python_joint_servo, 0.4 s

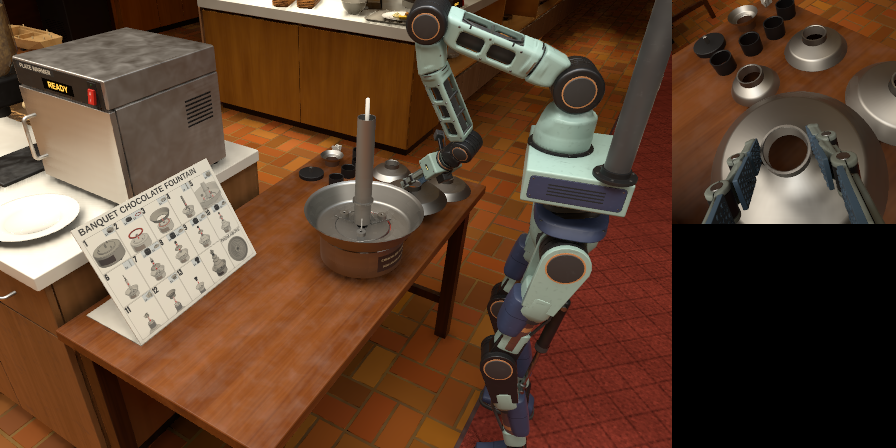R joints -8 65 -13 141 23 -60 30, 397 -166 123, 52 -47 -71, -67 -74 0, 52. Torso joints 448. Base. Camera 151 1313 923, 27 -80 -54, -95 -33 1
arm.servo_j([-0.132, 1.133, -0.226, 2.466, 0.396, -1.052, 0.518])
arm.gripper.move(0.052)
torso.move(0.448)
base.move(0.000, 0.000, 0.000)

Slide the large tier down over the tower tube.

arm.servo_j([-0.132, 1.114, -0.232, 2.471, 0.394, -1.042, 0.512])
arm.gripper.move(0.038)
